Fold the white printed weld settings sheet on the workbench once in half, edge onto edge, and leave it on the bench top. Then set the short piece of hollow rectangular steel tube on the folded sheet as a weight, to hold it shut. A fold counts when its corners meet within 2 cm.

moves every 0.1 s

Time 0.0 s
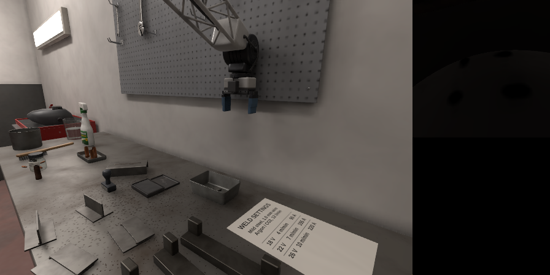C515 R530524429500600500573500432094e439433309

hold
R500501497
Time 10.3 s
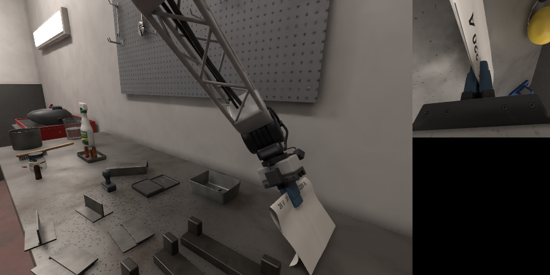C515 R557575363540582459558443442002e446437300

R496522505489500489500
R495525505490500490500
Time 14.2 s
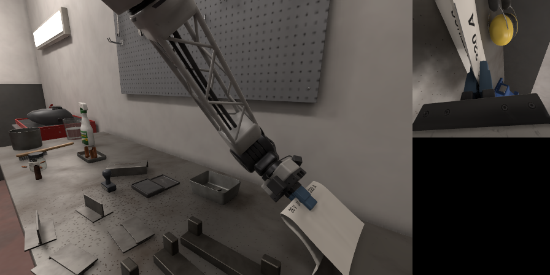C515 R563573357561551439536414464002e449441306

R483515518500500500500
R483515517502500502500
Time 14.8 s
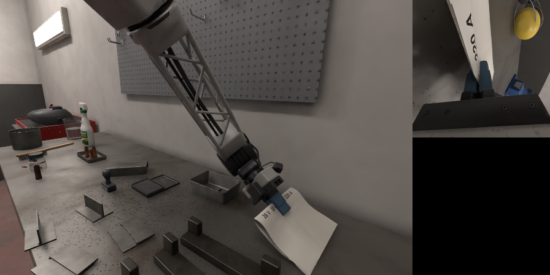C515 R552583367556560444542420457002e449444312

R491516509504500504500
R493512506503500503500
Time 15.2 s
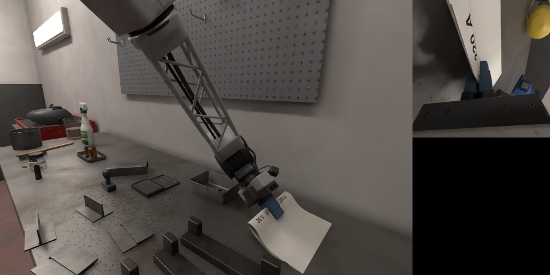C515 R550587370554564446545423455002e449445314

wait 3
R500500500500500500528
hold
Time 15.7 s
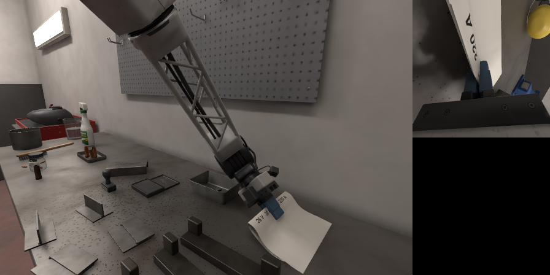C515 R550588370554564446545423455002e449445314

hold
hold
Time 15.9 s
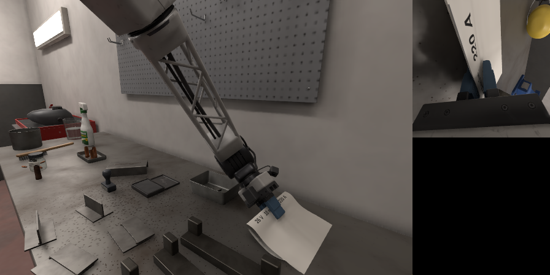C515 R550588370554564446545423455017e449445314

hold
hold
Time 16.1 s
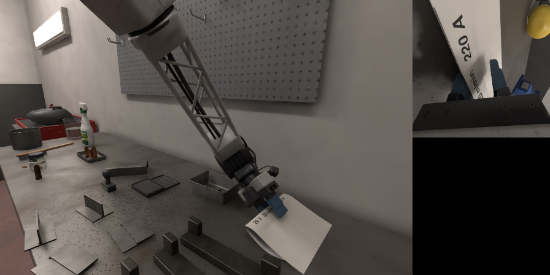C515 R550588370554564446545423455030e449445314

R498498502
R495495505
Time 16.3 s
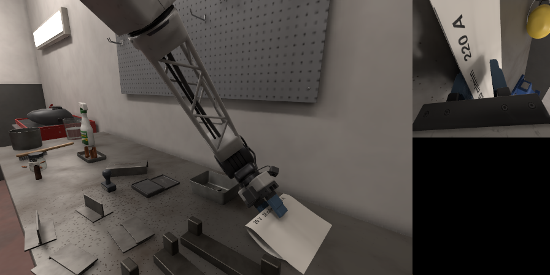C515 R550587370554564446545423455030e449445314

R490490511500500501500
R484485517
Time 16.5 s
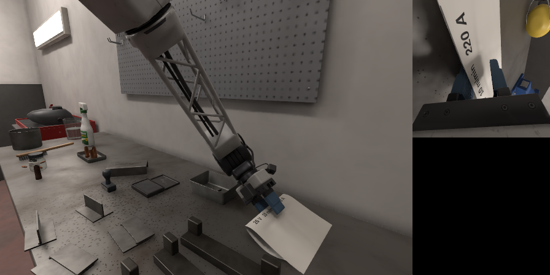C515 R548585372554564446546423455030e448444314

R479480520502501501506
R475478519504502502500
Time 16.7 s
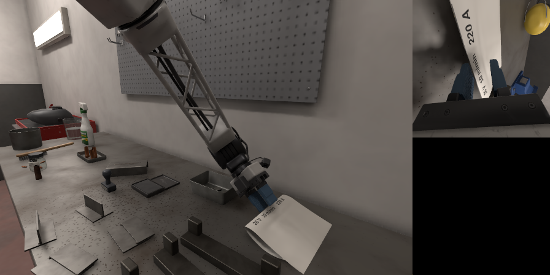C515 R543581376553565446546424454030e444443313

R472473519506504503515
R468468519508506505500
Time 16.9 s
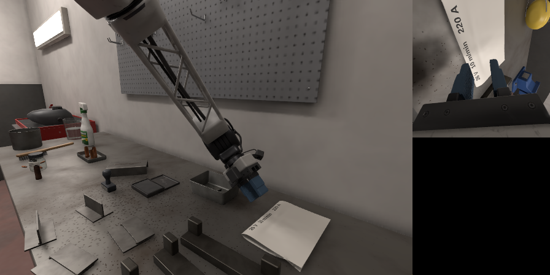C515 R537576380551568448546427449030e440440311

R464466521510507505524
R461469522510508505500
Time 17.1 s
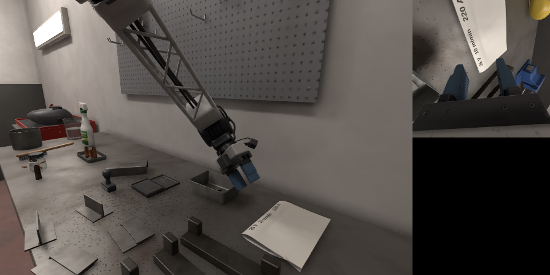C515 R530569384546574450546433442054e435437307

R458474523509507505507
R455479525508506505500
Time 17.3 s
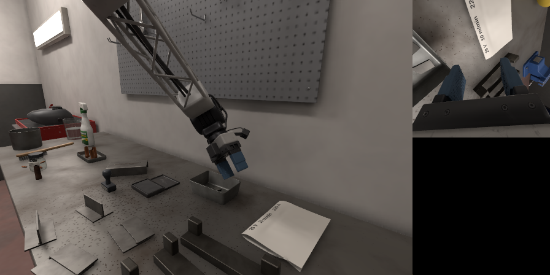C515 R521563389541579453545438435061e430435305

R453485526508506505505
R452491527510507505500
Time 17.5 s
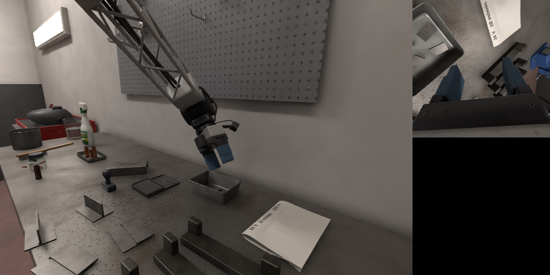C515 R511559395536582456544444430066e426433303

R451496528510508505503
R451499528509507505500
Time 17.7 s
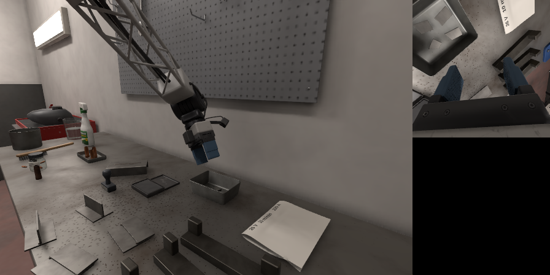C515 R500558401531587461542451424069e423432302

R451501528508506505504
R451502528508506505500
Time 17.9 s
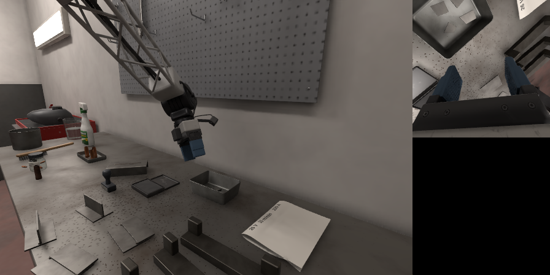C515 R490558406527590465540456419073e421432302

R451503528508506505503
R451503528508506504500
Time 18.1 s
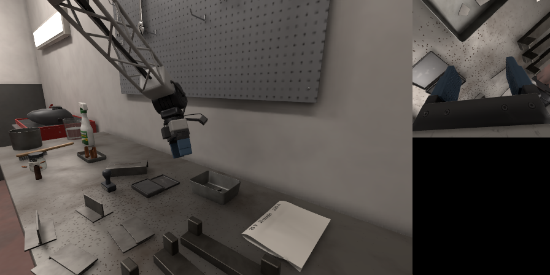C515 R479558412522592469538462415076e418432303

R451502528508506504503
R451502528508505504500
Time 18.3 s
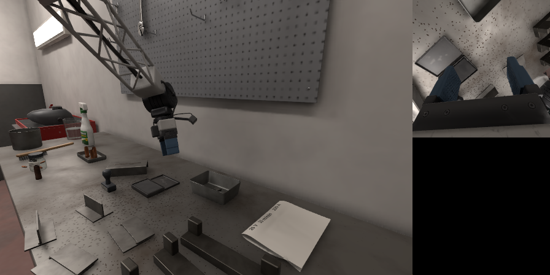C515 R469559418518595473535468412079e416432304

R451503528508505504504
R451503528508506504500e491498509
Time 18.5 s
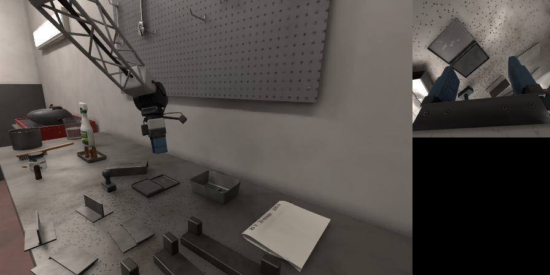C515 R458559424515596478533474409083e414432305

R451503528507506505503
R451502529507505505500
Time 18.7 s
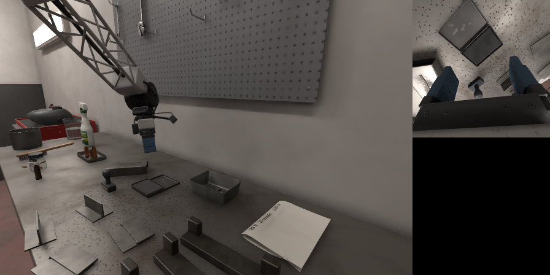C515 R448560430511598482529480407086e412432307

R451502529508505504503
R451502529508506504500
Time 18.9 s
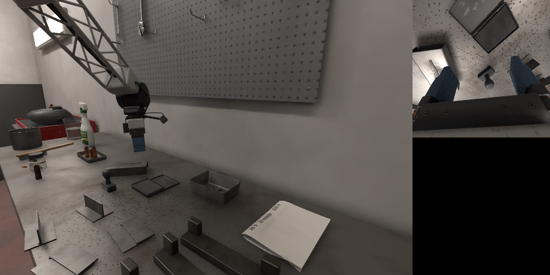C515 R437560436508599487526486405089e409432309

R452503528509506505505
R452504528510507505500
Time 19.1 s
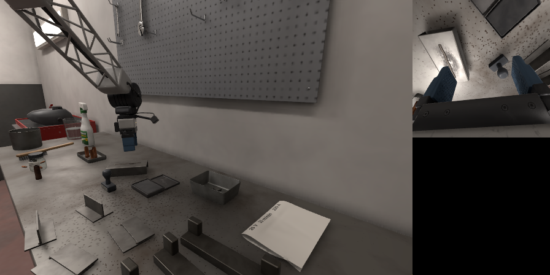C515 R427560441504600493522492403094e407433310

R453508528509506504500
R454514527
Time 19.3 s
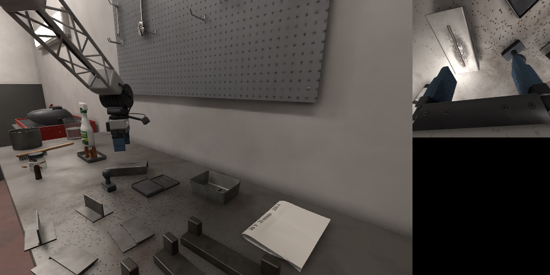C515 R417561447501600499518499402094e405433312

R459521523
R466525519500500501500
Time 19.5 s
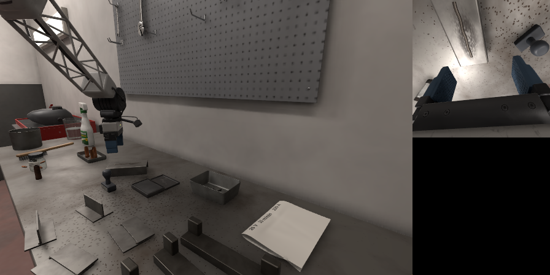C515 R408566452501600500517500402094e402435318

R476523514
R484517509
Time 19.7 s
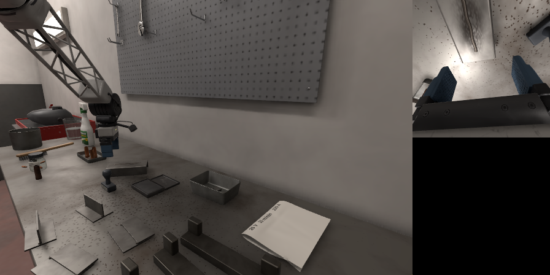C515 R402571455500600500517500402094e401438323

R492508505
R497503502
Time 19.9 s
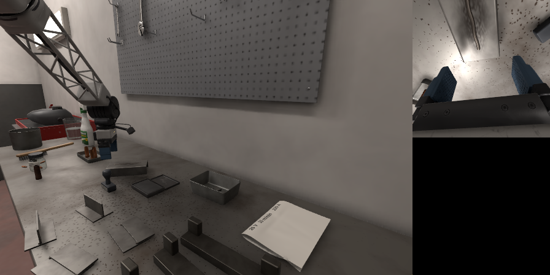C515 R400573456500600500517500402094e400438324

hold
hold
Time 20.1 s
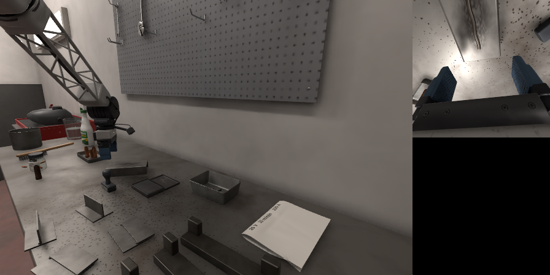C515 R400573457500600500517500402094e400438324

R504502501
R510504502
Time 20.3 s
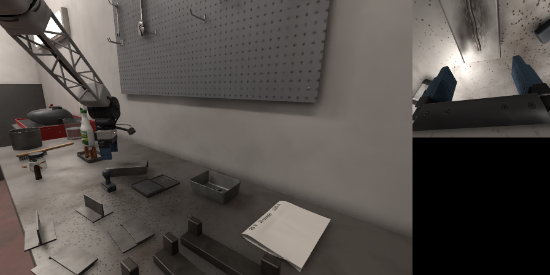C515 R401573457500600500517500402094e400439325

R519507503
R527509504
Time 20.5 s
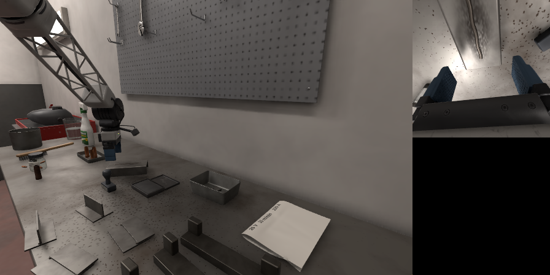C515 R406575458500600500517500402094e402439326

R532513505
R531515506
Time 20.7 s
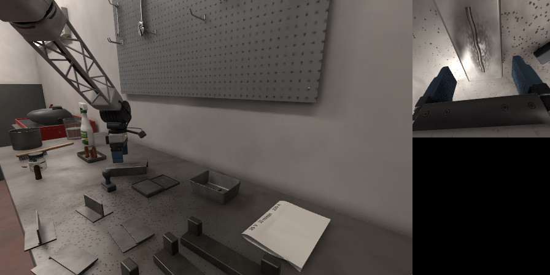C515 R413578459500600500517500402094e404440328

R523520504
R512524502
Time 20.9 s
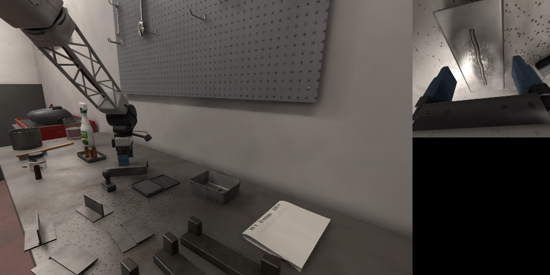C515 R417582460500600500518500402094e406442331

R505526501
R501524501
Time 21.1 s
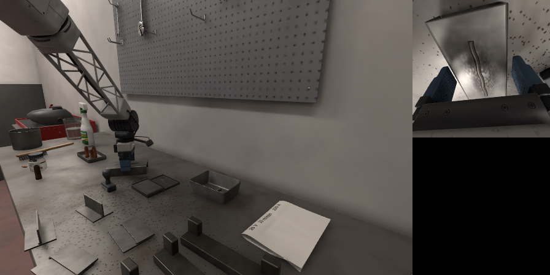C515 R418588460500600500517500402094e407444334

R500519500
R500513500
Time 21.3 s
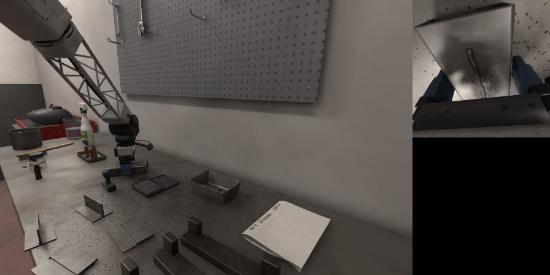C515 R418591460500600500517500402094e407445336

R500507500
hold
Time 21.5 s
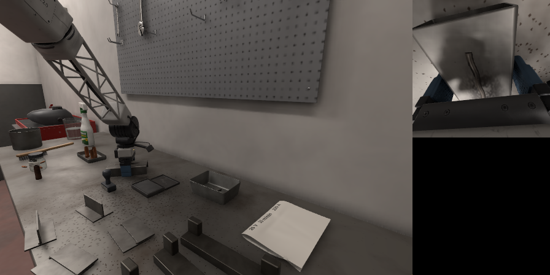C515 R418593460500600500517500402094e407446337

hold
R500500500500500500460
R500500500500500500460
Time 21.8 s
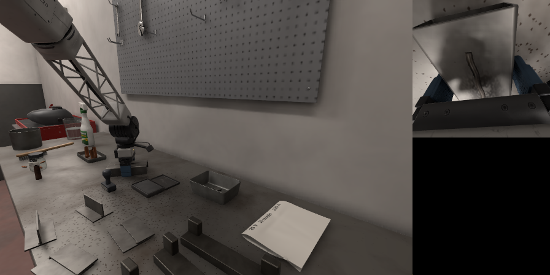C515 R417593460500600500517500402094e407446337

R500500500500500500460
R500500500500500500460
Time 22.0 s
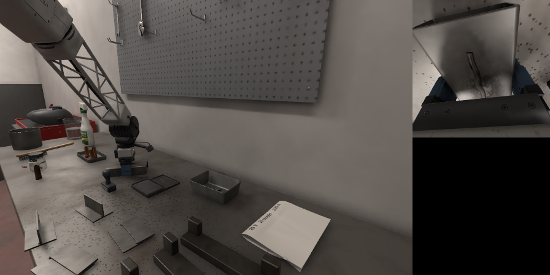C515 R417593460500600500518500402080e407446337

R500500500500500500490
R500500500500500500490
R500500500500500500490
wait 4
R500494500
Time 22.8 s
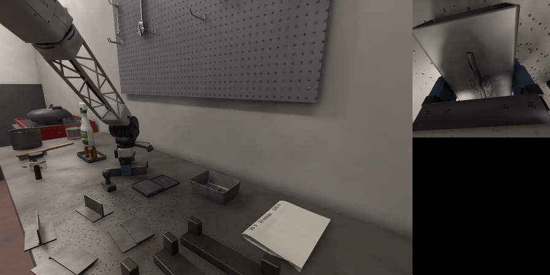C515 R417593460500600500518500402080e407446337

R500487500
R500473501
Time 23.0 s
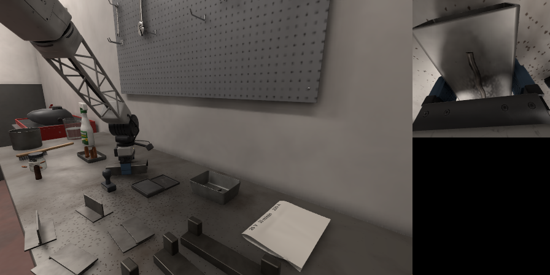C515 R417590460500600500518500402080e407445336

R500461500
R502447499
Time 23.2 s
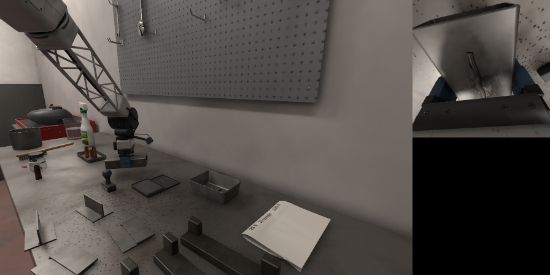C515 R418581460500600500518500402080e407443332

R507443496
R517450489
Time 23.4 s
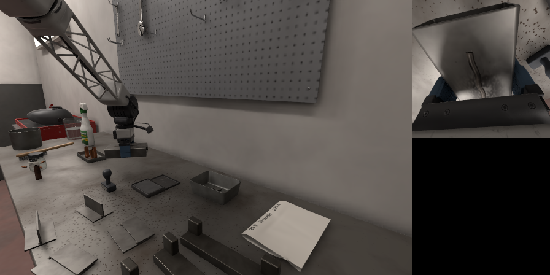C515 R420570458500600500518500402080e407439326

R528462480500498500500
R538475473500495500500
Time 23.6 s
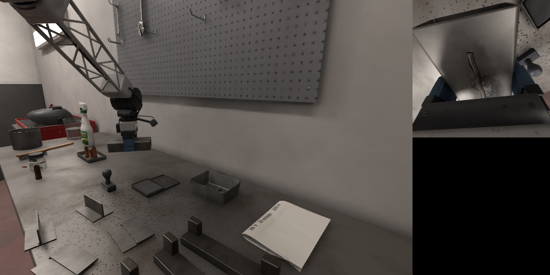C515 R426563454500600501520501402080e408436320

R543487469499493500500
R545495468499493500500
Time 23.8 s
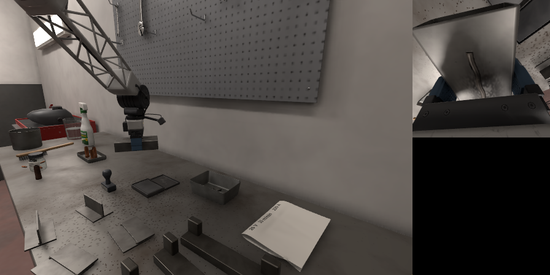C515 R436561447500600500525500403080e410434314

R546497468500494500500
R546498468500495500500
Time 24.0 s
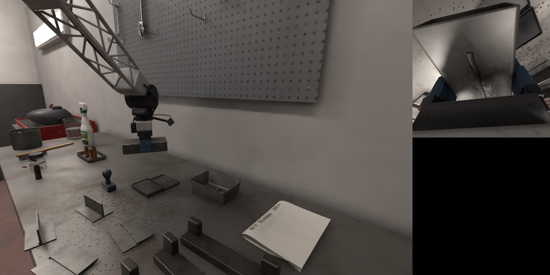C515 R446562440499600500529501404080e412433310

R545498468500495500500
R545498468500494499500
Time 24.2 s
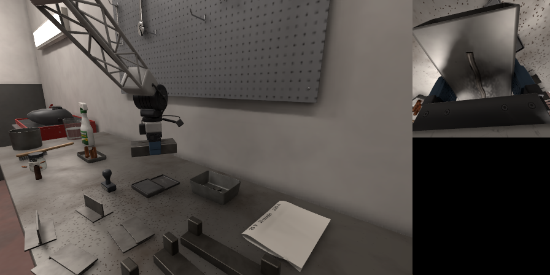C515 R455562434499600500533501406080e414432306

R545498468500494499500
R545497468500494500500
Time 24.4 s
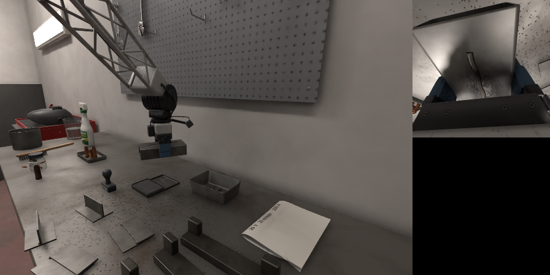C515 R465561427500600501537501407080e416431302

R545498467499495500500
R546498468499495500500
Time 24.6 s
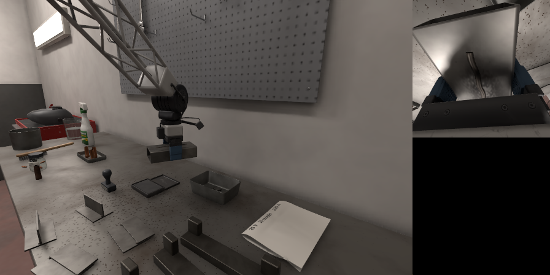C515 R474562420500600500541500409080e418431299

R546498468500494500500
R546498468500494499500
